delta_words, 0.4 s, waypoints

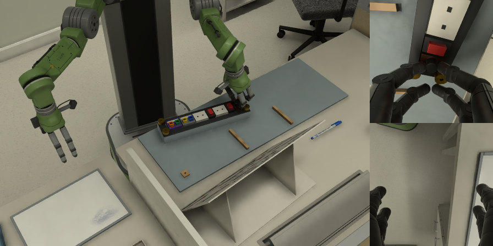R -421 1037 868, 0 100 0, 60 0 -80, 126, tips 18 -74 147, 18 74 147, -18 74 147, -18 -74 147. L 179 1052 1068, 21 97 15, -57 0 82, 14, tips 19 15 147, 18 -15 146, -18 -9 145, -18 9 145. Base. Camera 1129, -1 74 67, 100 2 0

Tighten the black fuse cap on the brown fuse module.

R right 0i500500500m500500500r500500500 L right 3 near 10 cw 40 open 2t500502501i500498501m500496501r500504501
